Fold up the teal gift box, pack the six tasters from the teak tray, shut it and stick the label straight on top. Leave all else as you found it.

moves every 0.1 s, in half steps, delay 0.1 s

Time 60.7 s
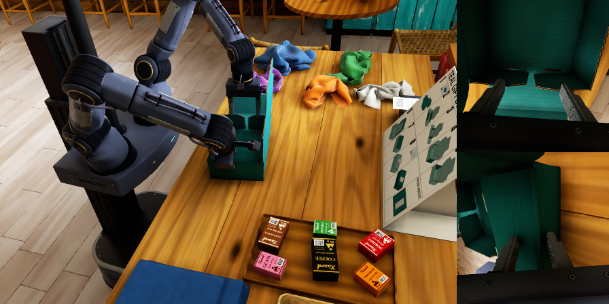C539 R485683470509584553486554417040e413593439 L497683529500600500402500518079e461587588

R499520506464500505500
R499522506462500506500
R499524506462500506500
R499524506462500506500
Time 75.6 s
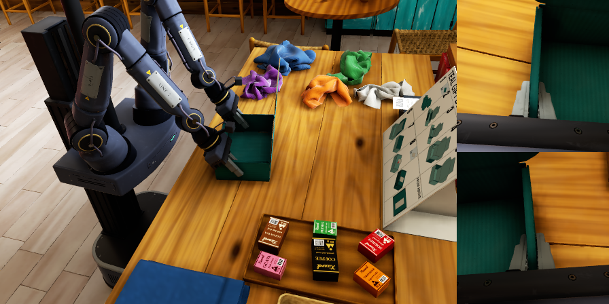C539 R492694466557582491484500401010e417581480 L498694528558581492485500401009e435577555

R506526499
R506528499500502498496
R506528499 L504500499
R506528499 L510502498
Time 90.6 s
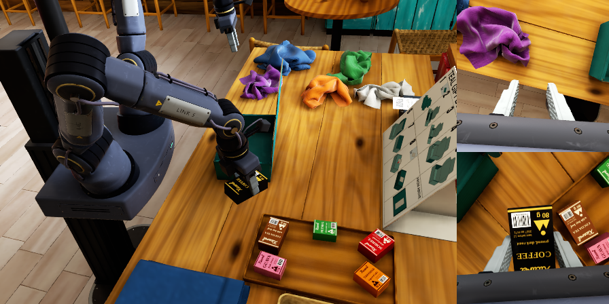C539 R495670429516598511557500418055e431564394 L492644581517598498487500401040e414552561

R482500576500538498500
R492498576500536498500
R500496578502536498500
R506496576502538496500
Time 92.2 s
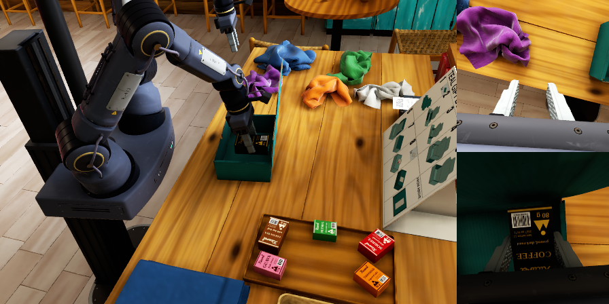C539 R502676477525597495483500401055e451566435 L492644581517598498487500401040e414552562

hold
R498498496
hold
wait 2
R500528504
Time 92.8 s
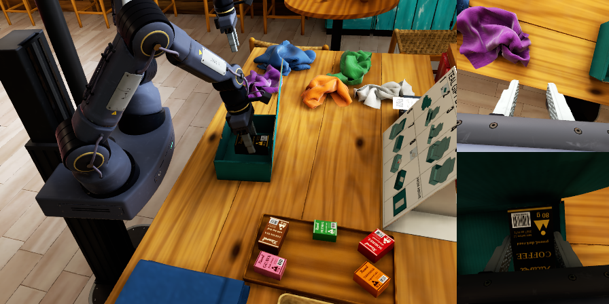C539 R502676476525597495483500401055e451566435 L492644581517598498487500401040e414552561

R504556508
R504570506
R502564502
R498556500
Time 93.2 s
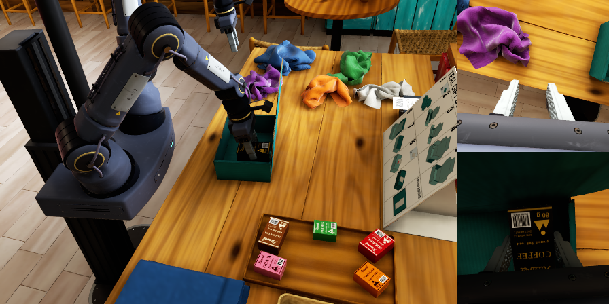C539 R503686478525597495483499401055e456570440 L492644581517598498487500401040e414552561

R498546498502500498514
R498528498500500498507
hold
R498498498500500500500
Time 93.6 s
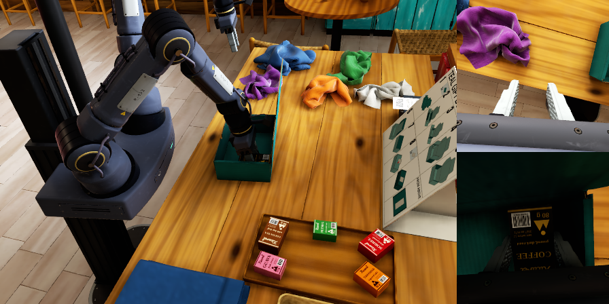C539 R503696478526597495483500401055e460575446 L492644581517598498487500401040e414552562

hold
hold
hold
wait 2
R498468500
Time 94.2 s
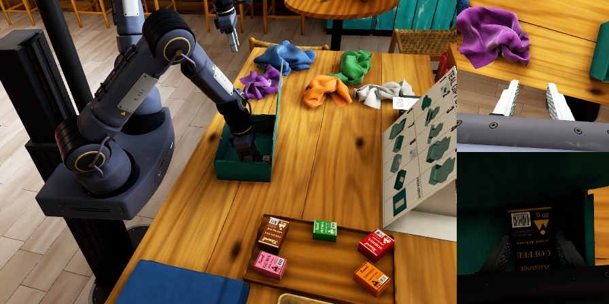C539 R503696478526597495483500401062e460575445 L492644581517598498487500401040e414552561

R498436502
R498410498500498500500
R496404486500494500504e463460437
R493424454502482502500
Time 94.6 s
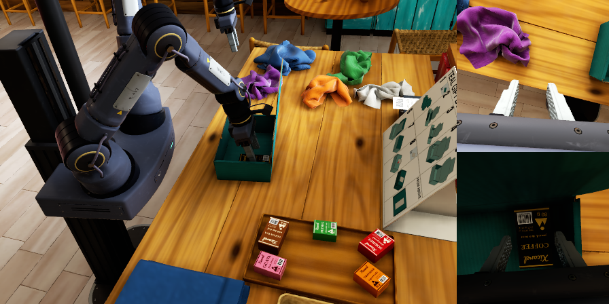C539 R503685478526597495483500401062e455569440 L492644581517598498487500401040e414552561

R488460420500470504507
R488482404500464504500
R488492406500462502503
R496496408502460502500
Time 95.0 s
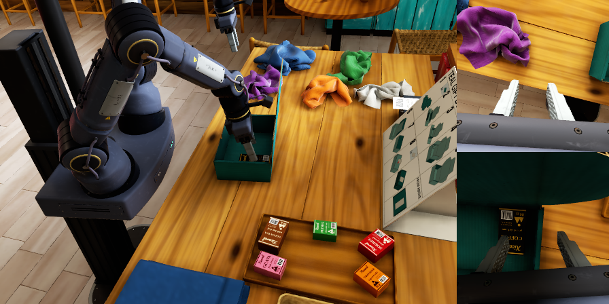C539 R501674464524597500502500400069e448564421 L492644581517598498487500401040e414552561

R504498412502460502500
R512500420500462502500
R518500424500460502503
R525500433500460502500
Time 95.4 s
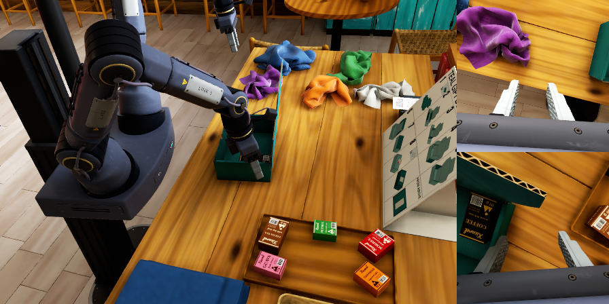C539 R502673446522597508530501405072e442565404 L492644581517598498487500401040e414552561

R531502437502462500500
R539504441502460500500
R543504445502460500500
R549504451502460500500
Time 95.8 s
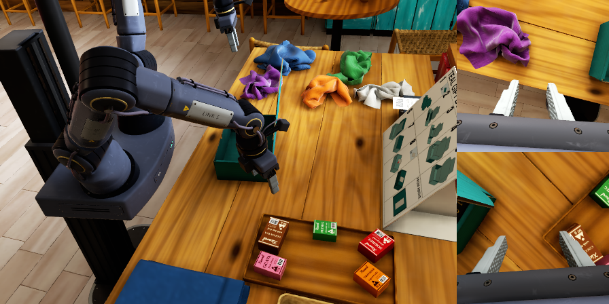C539 R509674432517597515556503417075e443572392 L492644581518598498487500401040e414552561

R557504453502460498504
R561506459502462496500
R563506463504462496500
R561506463504462494497e537568477
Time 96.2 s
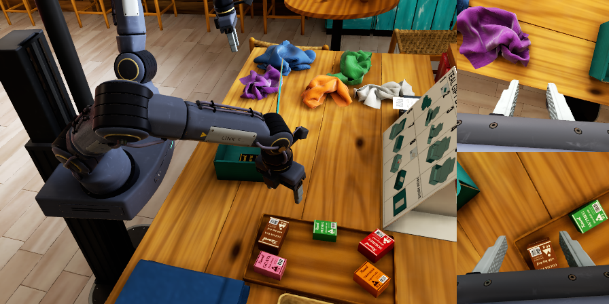C539 R521675422513597521577503437079e448583385 L492644581518598498487500401040e414552561

R561506461504462494500
R563506463504462494500
R565510467504464492507
R555518473504470492500
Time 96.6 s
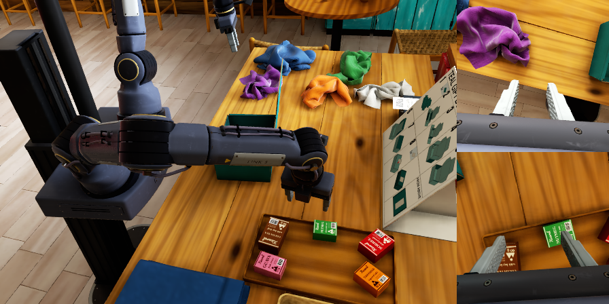C539 R535676414509596528592503461079e456597381 L492644581518598498487500401040e414552562

R538522479504478494500
R518516488502488496500
hold
hold
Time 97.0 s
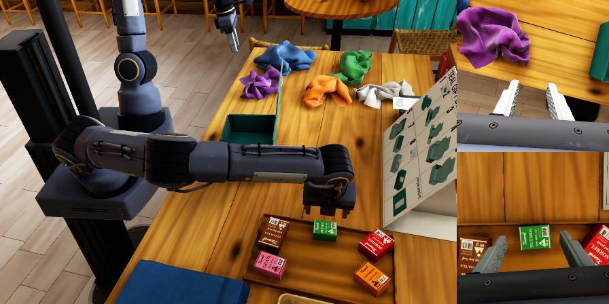C539 R544681410507594532597500478076e463608383 L492644581518598498487500401040e414552562

hold
hold
hold
R498518502
R498540504
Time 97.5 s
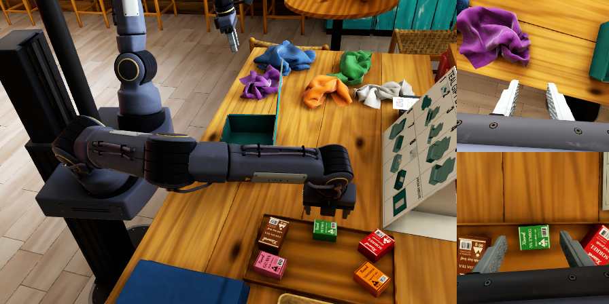C539 R544681410508594532597500478076e463608383 L492644581517598498487500401040e414552562

R498554504
R498552502
R498546502
R498538500
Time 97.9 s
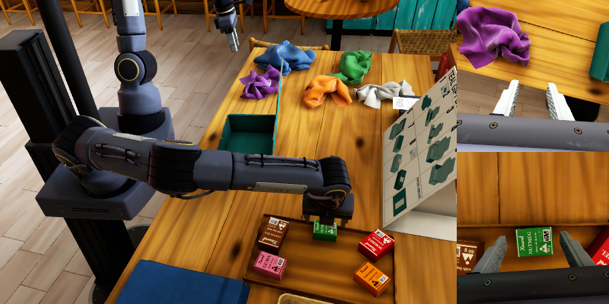C539 R544690410508594532597500477076e464613383 L492644581517598498487500401040e414552562

R498522500
hold
R498498500
R498496500500500502473
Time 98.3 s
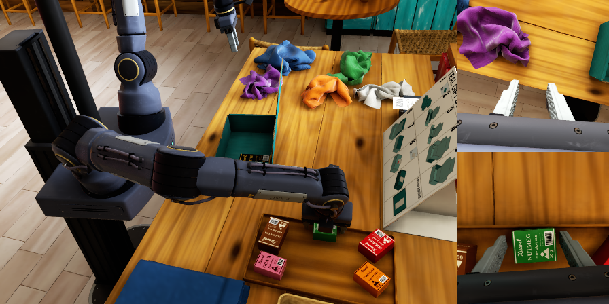C539 R544696411508594532597500478076e465615383 L492644581517598498487500401040e414552562

hold
hold
hold
hold
